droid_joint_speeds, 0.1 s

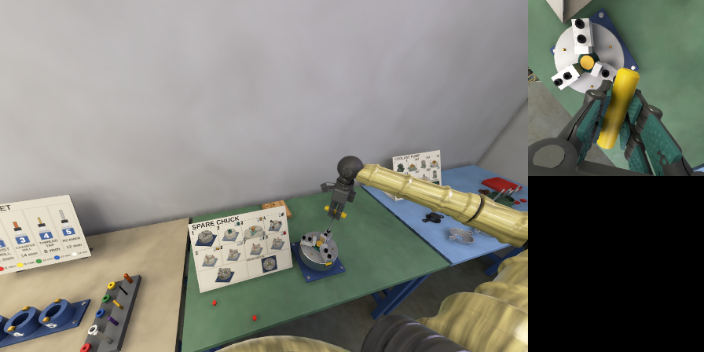R joints 138 95 42 122 87 92 -3, 511 -542 262, 0 1 -100, 52 -85 -1, 20. Torso joints 787. Base. Camera 131 -36 834, 76 -33 -57, -40 -92 0

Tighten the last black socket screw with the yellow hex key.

[0.00, 0.00, 0.00, 0.01, -0.01, 0.00, 1.93, 1.00, 0.000, 0.000, 0.000, 0.00]
